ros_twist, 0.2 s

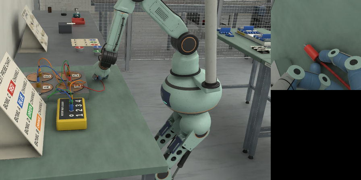R 404 -168 17, 13 -71 -70, -10 69 -72, 22, tips 0 29 103, 14 6 147, -12 6 147. Base. Camera 641 1574 689, -24 -89 -39, -97 24 5

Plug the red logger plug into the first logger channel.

twist: {linear: {x: 0.000, y: 0.000, z: 0.000}, angular: {x: 0.00, y: 0.00, z: 0.00}}
gripper: {position: 0.000}
thumb: {thumb_x: 0.000, thumb_y: 0.000, thumb_z: 0.000}
index: {index_x: -0.049, index_y: -0.033, index_z: -0.054}
middle: {middle_x: 0.048, middle_y: -0.030, middle_z: -0.052}
cmd_vel: {linear: {x: 0.000, y: 0.000}, angular: {z: 0.00}}
